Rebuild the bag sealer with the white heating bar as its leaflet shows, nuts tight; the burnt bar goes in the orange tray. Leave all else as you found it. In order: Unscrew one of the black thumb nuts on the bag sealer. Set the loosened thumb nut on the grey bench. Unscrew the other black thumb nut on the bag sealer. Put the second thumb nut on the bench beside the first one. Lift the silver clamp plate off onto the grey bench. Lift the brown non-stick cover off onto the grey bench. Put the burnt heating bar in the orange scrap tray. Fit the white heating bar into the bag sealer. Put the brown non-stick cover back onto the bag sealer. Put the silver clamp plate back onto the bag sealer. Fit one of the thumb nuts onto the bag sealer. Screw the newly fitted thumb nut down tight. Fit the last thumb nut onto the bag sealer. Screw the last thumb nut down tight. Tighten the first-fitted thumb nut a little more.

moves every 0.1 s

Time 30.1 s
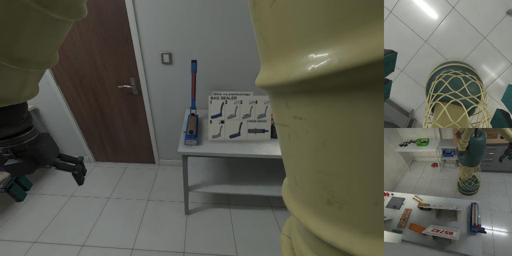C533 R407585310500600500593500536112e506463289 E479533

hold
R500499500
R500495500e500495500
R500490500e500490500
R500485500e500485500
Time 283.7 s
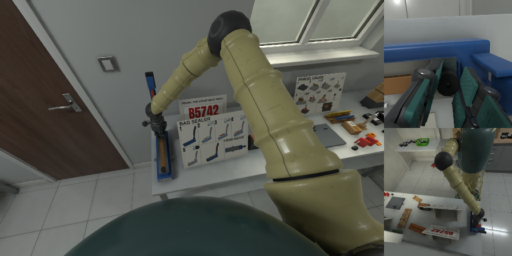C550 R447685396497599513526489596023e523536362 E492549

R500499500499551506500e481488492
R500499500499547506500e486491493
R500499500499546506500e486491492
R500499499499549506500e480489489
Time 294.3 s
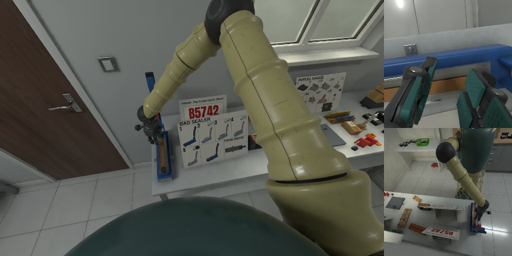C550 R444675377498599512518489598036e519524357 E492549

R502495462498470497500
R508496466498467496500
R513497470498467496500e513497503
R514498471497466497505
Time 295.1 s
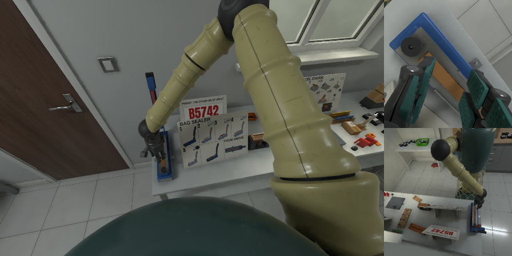C550 R453674349499600504426496567037e527522358 E492549

R513504472498467499500e506504503
R513507475498470499500e504505503
R510510481498477499500e500507503
R505513487499485499500e497510503
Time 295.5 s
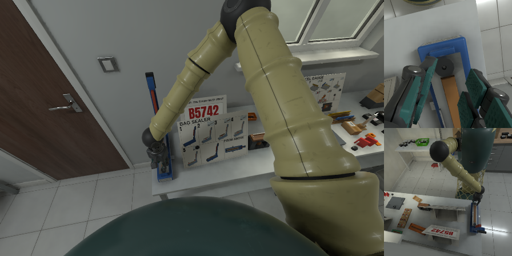C550 R458677339499600501404499529038e529524359 E492549

R501516494499493500500e494513504
R500518498499497500500e493514505
R500516501e493512504
R500512501e495509502
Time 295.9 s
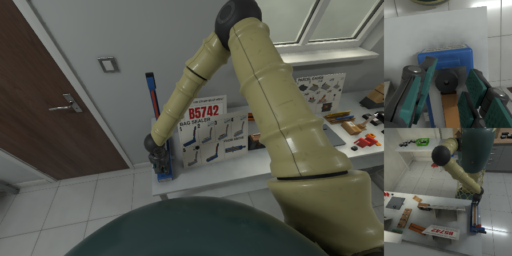C550 R458684337499600500402500522038e526530361 E492549

R500505500e498504501
Re499501500
hold
hold
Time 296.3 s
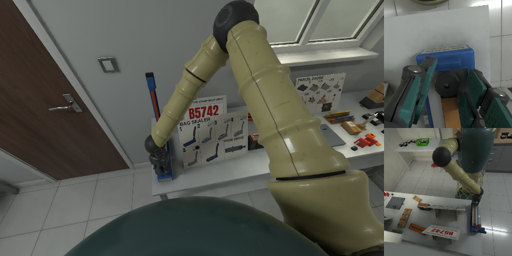C550 R458686337499600500402500522038e525531361 E492549

R500500500500500500478
hold
hold
hold
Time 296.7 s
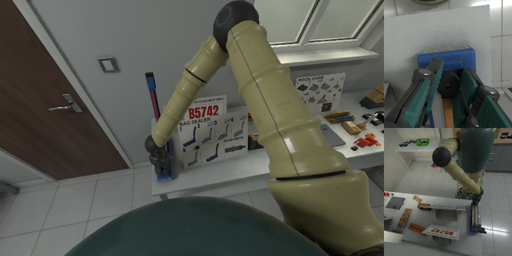C550 R458686337500600500402500522023e525531361 E492549

R499500500500510500500
R499499500500530500500e500500500
R499499500500545500490e501501500
R499500500500550500500e500501500
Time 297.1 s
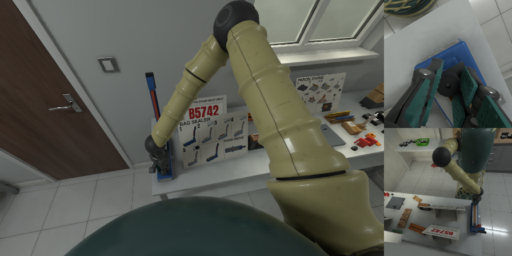C550 R458686337500600500424500565023e525531361 E492549

R499500500500551500500e500501500
R499500500500550500500e500501500
R499500500500550500500e500501500
R499499500500551500500e500501500
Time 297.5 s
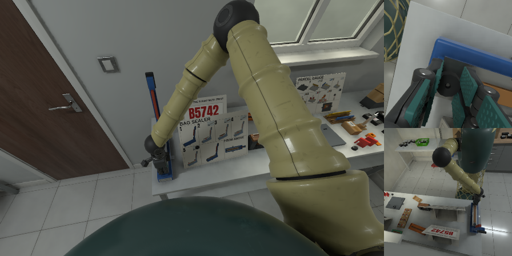C550 R458685337500600500489500599022e526531361 E492549

R499499500500551500500
R499499500499551500500e500500500
R499499500499550500500e502501501
R499499500500541500500e502501501
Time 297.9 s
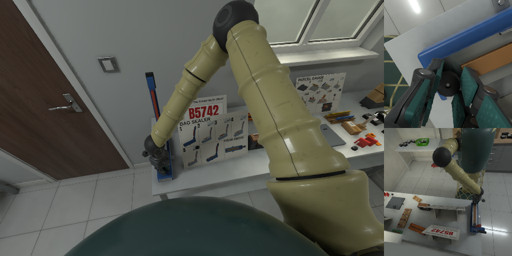C550 R458686338500600500559500581022e525531361 E492549

R499499500500529500500
R499499500500519500500
R499499500500512500500
R499499500500509500500
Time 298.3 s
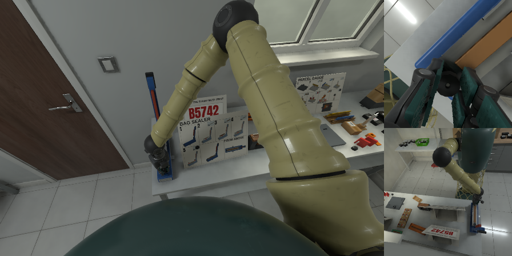C550 R458686338500600500576500565022e525531361 E492549

R499499500500509500500
R499499500500508500500
R499499500500508500500
R499499500500509500500e504502502
